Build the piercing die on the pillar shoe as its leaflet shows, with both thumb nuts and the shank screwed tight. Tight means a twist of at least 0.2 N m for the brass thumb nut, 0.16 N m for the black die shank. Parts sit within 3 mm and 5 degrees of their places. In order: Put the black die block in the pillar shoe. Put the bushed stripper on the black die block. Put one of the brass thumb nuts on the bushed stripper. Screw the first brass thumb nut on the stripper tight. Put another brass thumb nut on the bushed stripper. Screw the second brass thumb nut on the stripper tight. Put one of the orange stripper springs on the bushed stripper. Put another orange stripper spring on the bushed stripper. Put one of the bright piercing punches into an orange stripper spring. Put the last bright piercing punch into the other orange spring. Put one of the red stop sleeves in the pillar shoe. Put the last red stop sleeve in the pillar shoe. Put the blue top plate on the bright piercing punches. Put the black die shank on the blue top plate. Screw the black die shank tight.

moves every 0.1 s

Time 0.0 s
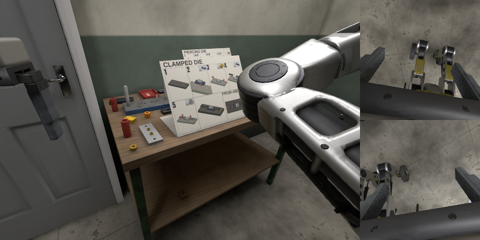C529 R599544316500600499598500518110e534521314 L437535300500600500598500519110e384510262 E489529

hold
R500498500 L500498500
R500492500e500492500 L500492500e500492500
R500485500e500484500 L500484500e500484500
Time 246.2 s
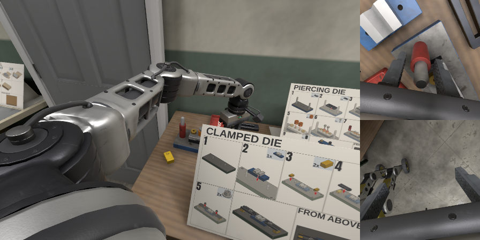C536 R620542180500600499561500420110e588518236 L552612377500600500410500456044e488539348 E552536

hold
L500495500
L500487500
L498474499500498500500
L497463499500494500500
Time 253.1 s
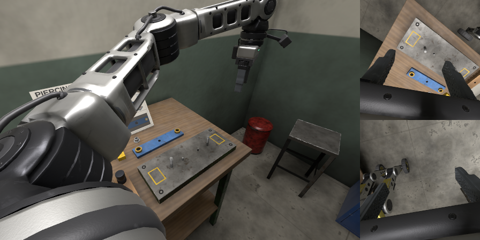C536 R620542180500600499561500420110e588518237 L549556376500600500451500413078e487515345 E552536

L481512503500492500500
L473516503500489500500
L464521502500485500500
L458524501500483500500
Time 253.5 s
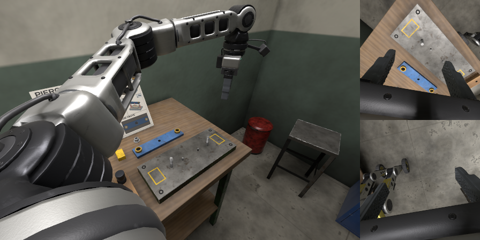C536 R620541180500600499561500420110e588518236 L537563378500600500468500405078e474518349 E552536

L456526502500482500500
L457527503499482500500
L457528502499482500500
L455527501500483501500
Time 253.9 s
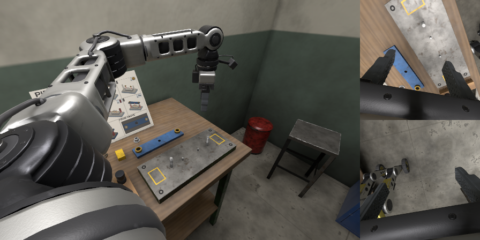C536 R620541180500600499561500420110e588518236 L518575379500600500494500400078e455525350 E552536

L455527500500483501500
L455528501500482500500
L455528502500482500500
L455528503500482500500
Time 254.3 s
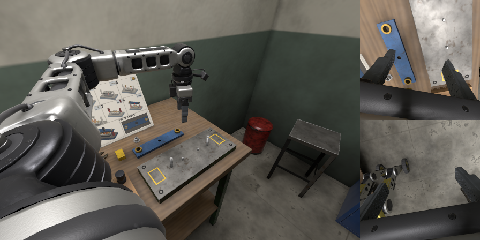C536 R620541180500600499561500420110e588518236 L499587379500600500521500402078e437531346 E552536

L455526502500482500500
L455525501499483500500
L456524502500483500500
L458524502500483500500
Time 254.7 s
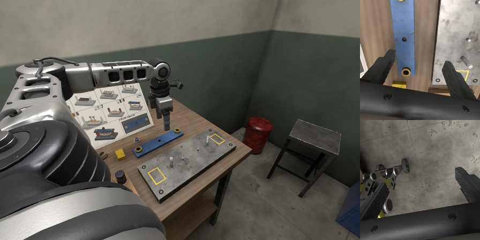C536 R620541180500600499561500420110e588518236 L480598380500600500545500411078e423535338 E552536

L462523502500484501500
L466521501500486501500e485507485
L476516501500491500500
L486509502500495500500
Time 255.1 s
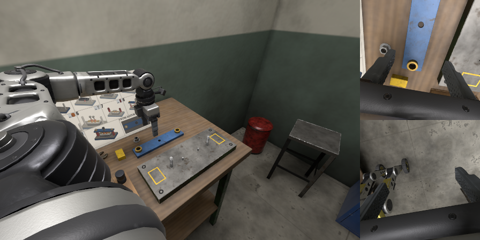C536 R620541180500600499561500420110e588518236 L467605381500600500560500420078e416538333 E552536

L494504501500497500500
L498501500500499500500
hold
hold
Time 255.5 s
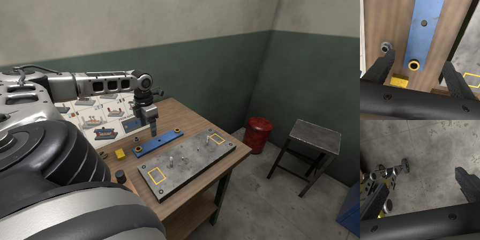C536 R620541180500600499561500420110e588518236 L466606381500600500561500421078e415538332 E552536

L503505503500500500491
L507510506
L513518512
L518525515500501500500
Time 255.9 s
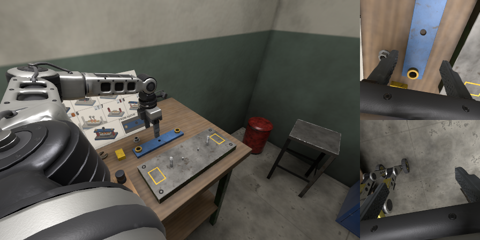C536 R620541180500600499561500420110e588518236 L470612385500600500561500421069e419537335 E552536

L518532514
L514535511
L508533507
L503527504
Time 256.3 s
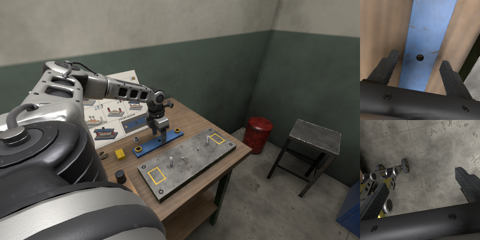C536 R620541180500600499561500420110e588518236 L475626389499600499561500421069e430537343 E552536

L501520500e510501506
L501514499e507499504
L501507499
L500502500
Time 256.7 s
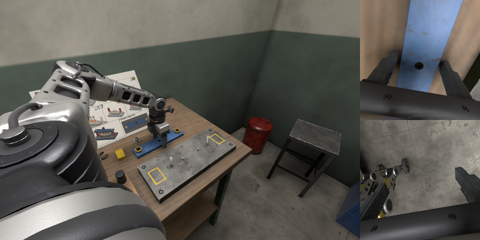C536 R620541180500600499561500420110e588518237 L475631389500600500561500421069e434538344 E552536

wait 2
L500501500500500500460
L500501500500500500460
L500501499500500500460
L500501499500500500490
